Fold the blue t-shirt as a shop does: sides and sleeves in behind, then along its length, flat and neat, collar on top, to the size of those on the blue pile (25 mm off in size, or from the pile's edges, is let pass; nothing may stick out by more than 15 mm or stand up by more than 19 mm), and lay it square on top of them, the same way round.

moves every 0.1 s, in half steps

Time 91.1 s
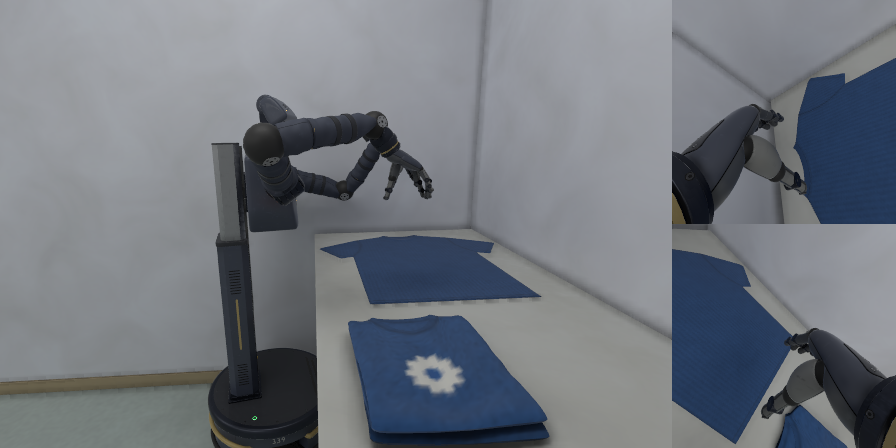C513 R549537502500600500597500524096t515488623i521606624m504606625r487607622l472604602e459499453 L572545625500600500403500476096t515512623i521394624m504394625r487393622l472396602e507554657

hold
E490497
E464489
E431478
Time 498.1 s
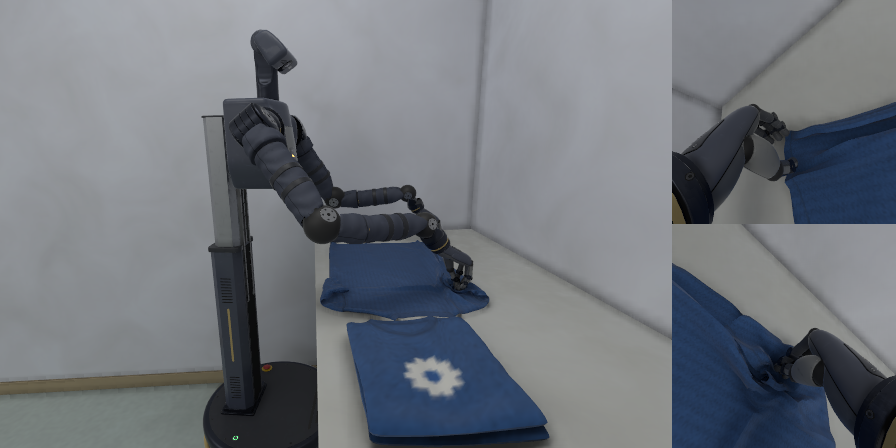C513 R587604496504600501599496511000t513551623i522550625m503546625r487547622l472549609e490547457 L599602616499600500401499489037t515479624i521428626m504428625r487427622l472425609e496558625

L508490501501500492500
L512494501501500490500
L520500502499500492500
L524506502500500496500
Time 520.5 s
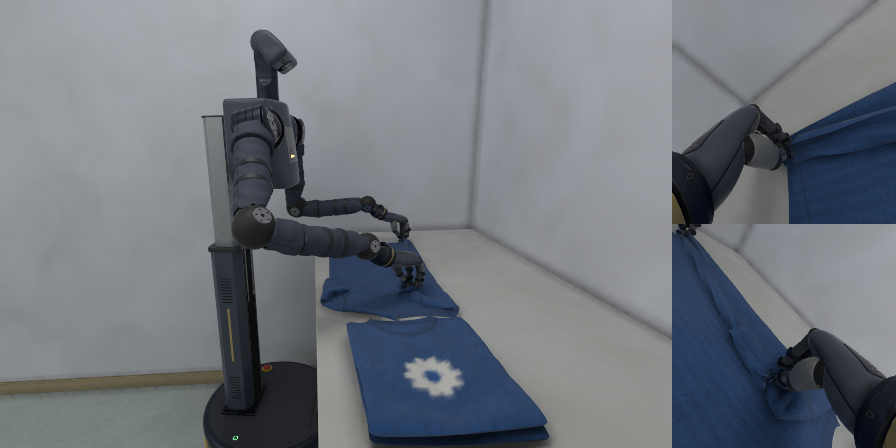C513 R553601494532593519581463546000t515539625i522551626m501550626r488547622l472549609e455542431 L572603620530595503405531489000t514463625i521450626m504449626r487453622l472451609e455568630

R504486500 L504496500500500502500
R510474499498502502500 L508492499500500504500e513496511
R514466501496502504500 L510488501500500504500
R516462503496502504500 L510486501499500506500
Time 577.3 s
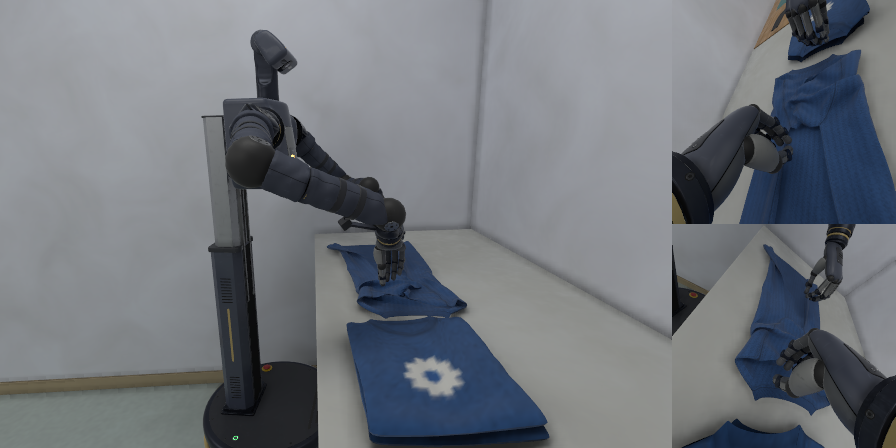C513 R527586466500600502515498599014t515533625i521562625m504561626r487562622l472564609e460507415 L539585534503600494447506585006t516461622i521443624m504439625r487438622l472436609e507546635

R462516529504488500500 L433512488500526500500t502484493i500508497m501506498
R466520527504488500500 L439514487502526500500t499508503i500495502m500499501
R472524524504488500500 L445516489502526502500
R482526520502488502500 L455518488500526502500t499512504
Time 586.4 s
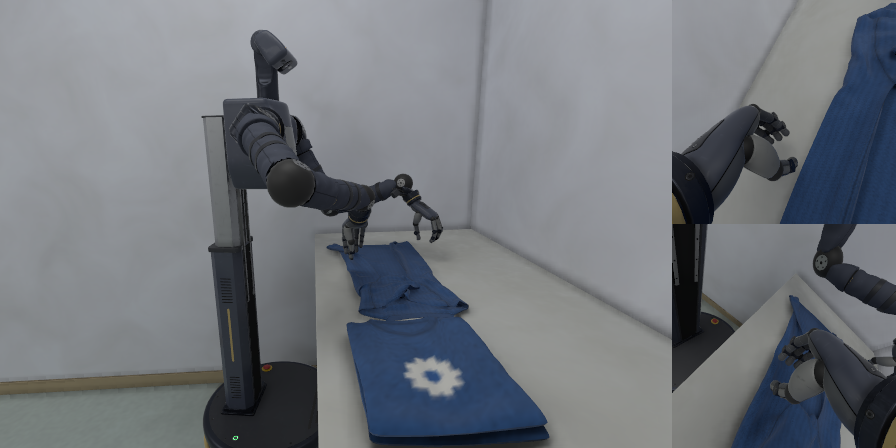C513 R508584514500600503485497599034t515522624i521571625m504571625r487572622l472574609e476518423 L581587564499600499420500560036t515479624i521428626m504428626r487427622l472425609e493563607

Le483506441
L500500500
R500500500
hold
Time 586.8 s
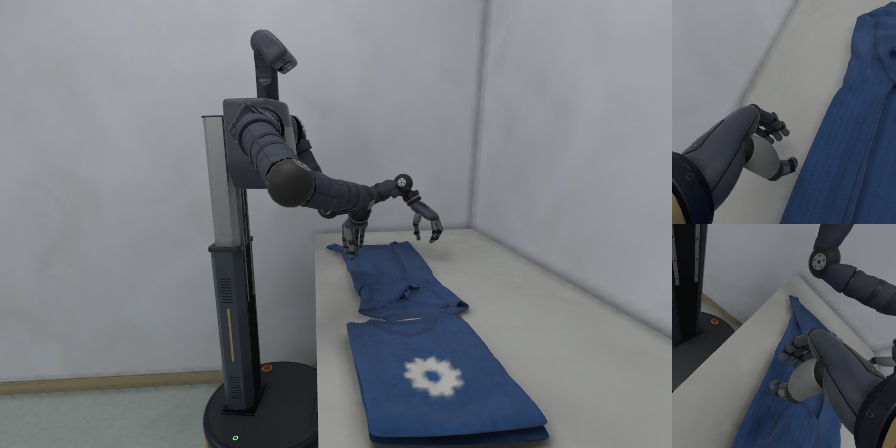C513 R508584514500600503485496599034t515522624i521571625m504571625r487572622l472574609e476518423 L580587564499600500420500560036t515479624i521428626m504428626r487427622l472425609e491563600

hold
R496502520t500497500i500503500m500503500r500502500l500503500 L499500512500502500500e502502522
R491504541500498500500r500503500 L496500526500506500500e504500548
R489504559 L495502539500510500500e505498562
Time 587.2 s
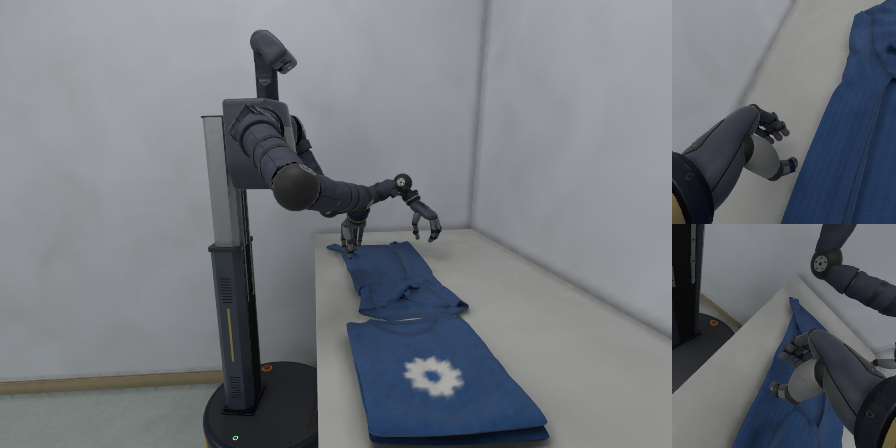C513 R507585520499600503484496599039t514520624i521574625m504574625r487574622l472576609e479520425 L580587567500600500422500562036t515479624i521428626m504428626r487427622l472425609e491563605

R490504569498498500500m500501500 L496502545500512500500e504494568
R486504577498496500500 L496504548500512500500e504492572
R485506582 L494504551500514500500e502488572
R483508586500496498500 L493504555498514500500e497488560
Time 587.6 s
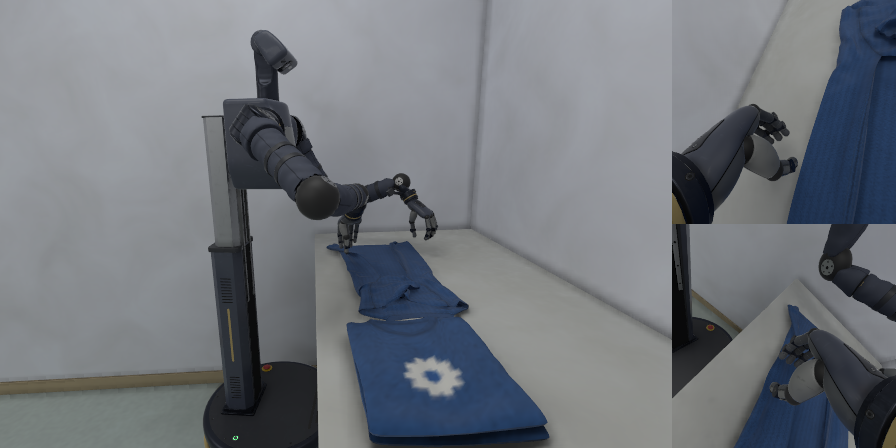C513 R505586537499600502482498598040t514519624i521574625m504574625r487575622l472577609e489528436 L579588578500600501428500570036t515479624i521428626m504428626r487427622l472425609e492562620

R482506592500494498500 L493504559498516500500
R482506596 L493504561500516500500
R482508598498496500500 L493504563500516500500
R482508596498496500500 L493504563500516500500
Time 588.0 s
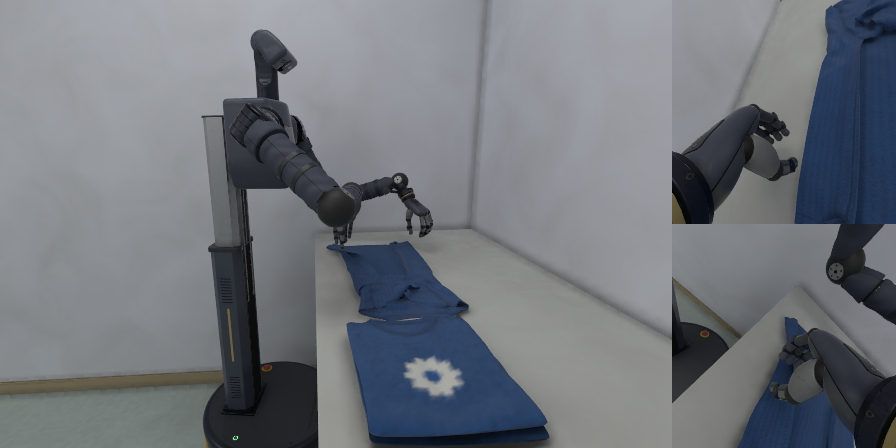C513 R501588558499600501478499598040t514519624i521574625m504574625r487575622l472577609e499536453 L578589591500600500437500578036t515479624i521428626m504428626r487427622l472425609e491559630

R482506594500496498500 L493506559500516500500
R483506588500496498500 L493504557500514500500
R483506584500496500500 L492504553500514500500
R484506576500496500500 L494504549500512500500
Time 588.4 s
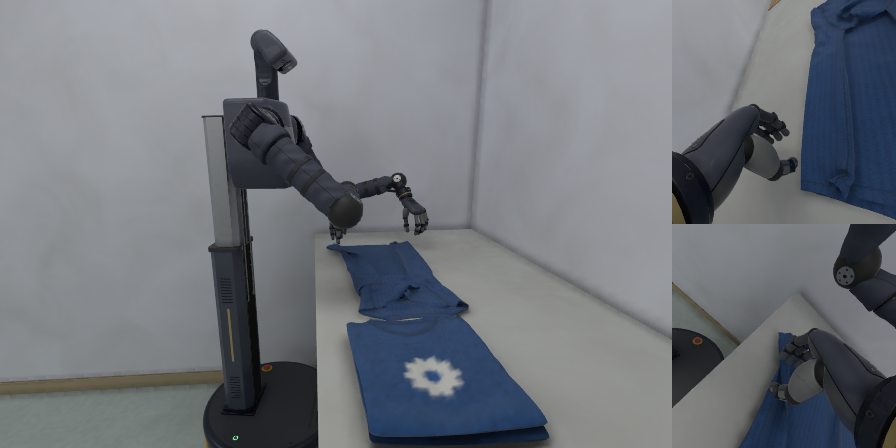C513 R497589577499600500476500597040t514519624i521574625m504574625r487575622l472577609e504542472 L576590603501600500446500584036t515479624i521428626m504428626r487427622l472425609e490557638

R488506569500496500500 L496502545500512500500
R489504559 L495502539500510502500
R490504549500498498500 L497502530500508500500
R494502527 L497500516
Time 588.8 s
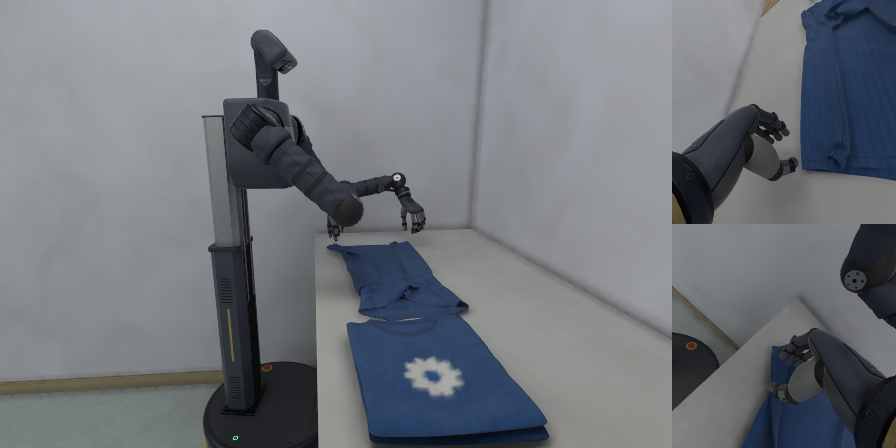C513 R495590589500600499473501596040t514519624i521574625m504574625r487575622l472577609e506544486 L575590611501600500452500587036t515479624i521428626m504428626r487427622l472425609e490555642

R499500508 L498500504500502500500
R500500498502500500500
hold
hold
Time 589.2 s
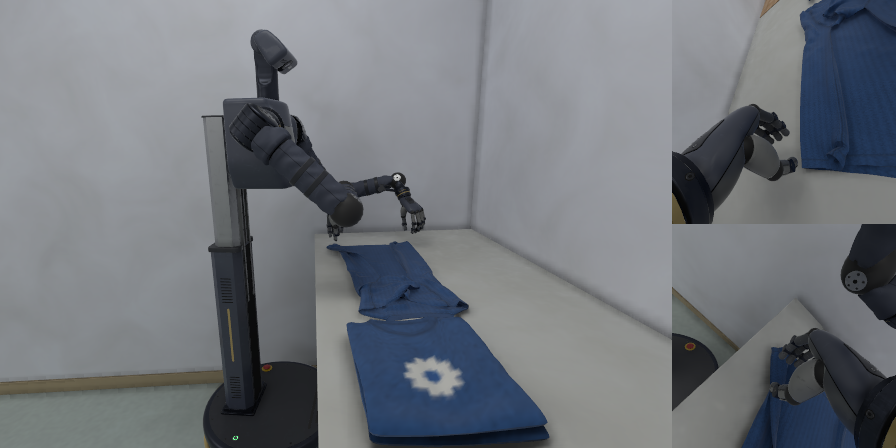C513 R495590589500600500473500596040t514519624i521574625m504574625r487575622l472577609e505544487 L575590611501600500452500588036t515479624i521428626m504428626r487427622l472425609e490554642

hold
R499502510t501503500i500499500m500499500r500498500l500498500
R498504520500502500500t501509498i500496499m500497499
R494508527500504500500t501504500i500498500m500499500
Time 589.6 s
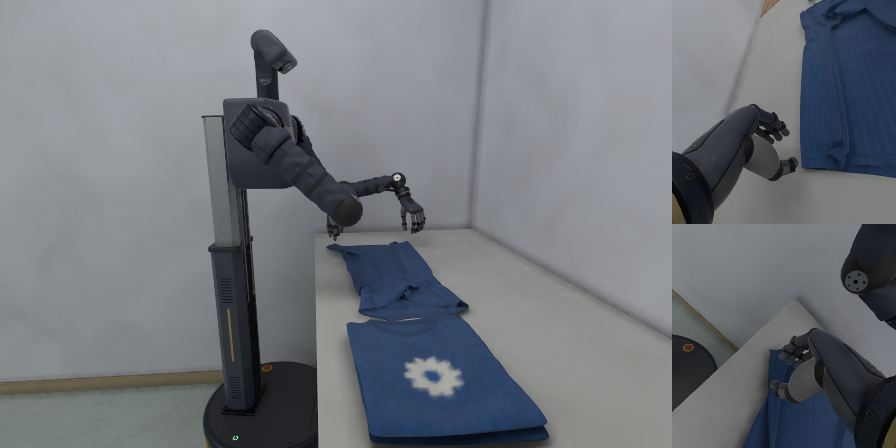C513 R495591592500600500474500597032t515525624i521572625m504572625r487573622l472575609e505545489 L575590611500600500452500588036t515479624i521428626m504428626r487427622l472425609e490554642

R495512531502504500500t500498500m500499500
R493516531502504500500
R495520531502504500500
R496522526502506500500
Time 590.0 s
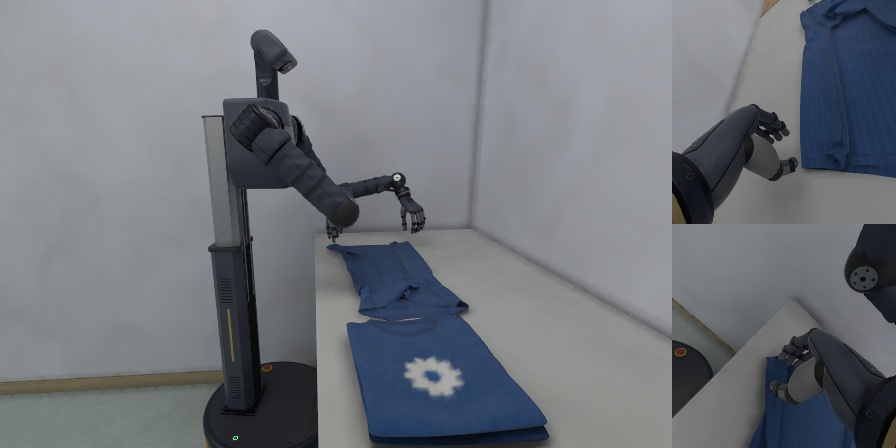C513 R494595598500600501477499597036t515521624i521572625m504572625r487573622l472575609e503547495 L575590611501600500452500588036t515479624i521428626m504428626r487427622l472425609e490554642

R496524524e482518520
R496526520502504500500e471526518
R499526516500504500500e473524514
R499528510500504500500
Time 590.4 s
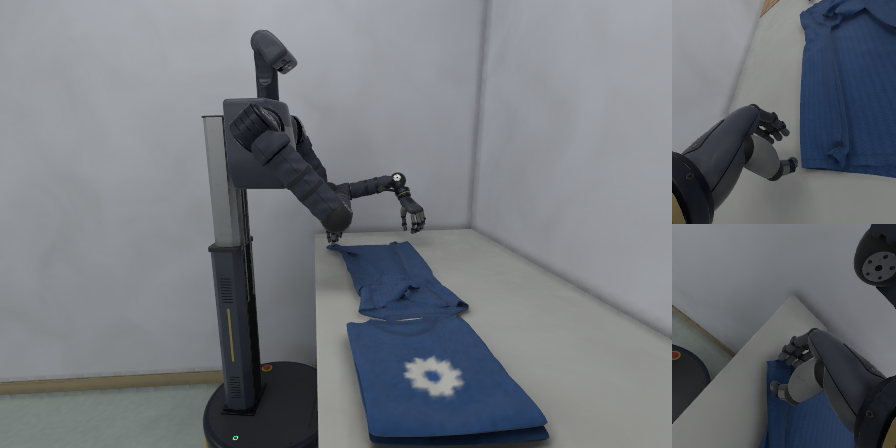C513 R493600602499600501480499598036t515521624i521572625m504572625r487573622l472575609e498552499 L575590611500600500452500588036t515479624i521428626m504428626r487427622l472425609e490555642

R499528508
R498526504
R500522502500502500500
R500512502
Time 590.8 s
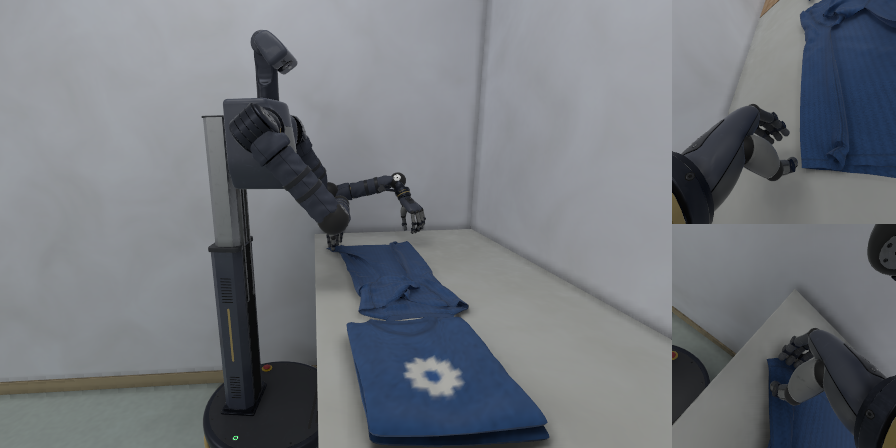C513 R493606603500600501482498598036t515521624i521572625m504572625r487573622l472575609e496553500 L575590611500600500452500588036t515479624i521428626m504428626r487427622l472425609e490555642

hold
R500502498
Rm500501500
hold
R500502500t500501501
Rt500502501i500497500m500499501r500496500l500498500
Rt500505500i500495500m500496500r500494500l500495500
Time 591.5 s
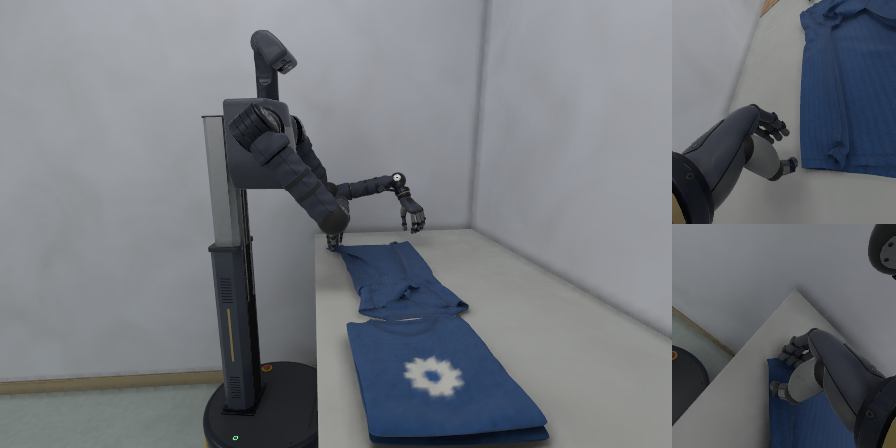C513 R493606603500600501482498598035t515521625i521572625m504572625r487572622l472574609e496554500 L575590611501600500452500588036t515479624i521428626m504428626r487427622l472425609e490555642

Rt500506500i500495500m500496500r500494500l500495500
Rt500506500i500495500m500495500r500494500l500495500
Rt500505500i500495500m500496500r500494500l500495500
Rt500506500i500495500m500495500r500494500l500495500
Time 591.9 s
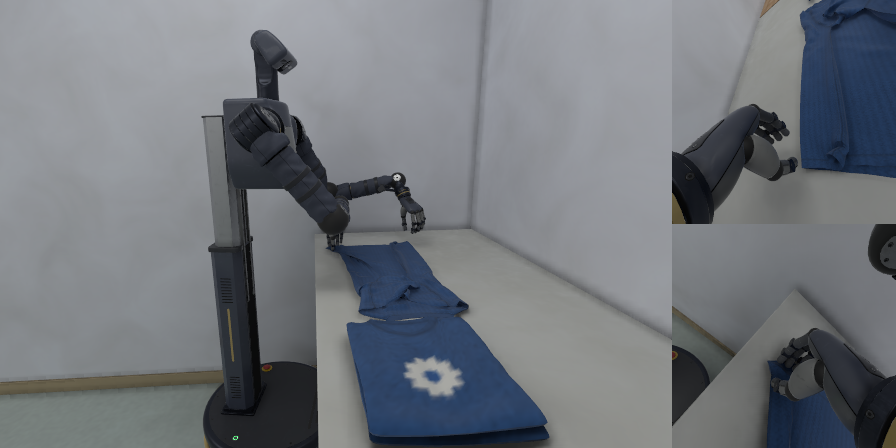C513 R493606603500600501482499598024t515527625i521565625m504566625r487564622l472568609e496554500 L575590611501600500452500588036t515479624i521428626m504428626r487427622l472425609e490555642

Rt500506500i500495500m500495500r500494499l500495500
Rt500506499i500495500m500496500r500494499l500495500
Rt500507499i500494500m500495500r500494500l500495500
Ri500494500m500495500r500495500l500495500
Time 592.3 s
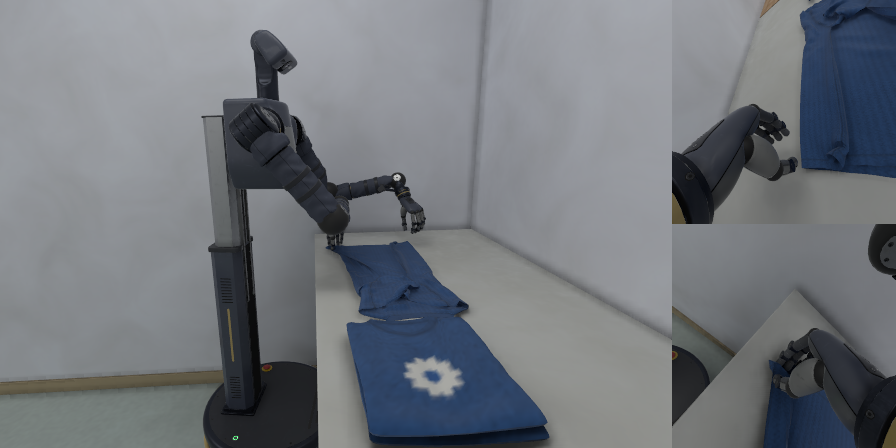C513 R493606603500600501482499598011t515533624i521559626m504560625r487556622l472561609e496554500 L575590611500600500452500588036t515479624i521428626m504428626r487427622l472425609e490555642

Rt500504500i500494500m500496500r500495500l500494500
Rt500504500i500494499m500495500r500495500l500494500
Rt501505500i500493499m500496500r500495500l501494500
Rt501506500i500494499m500495500r500495500l501494500
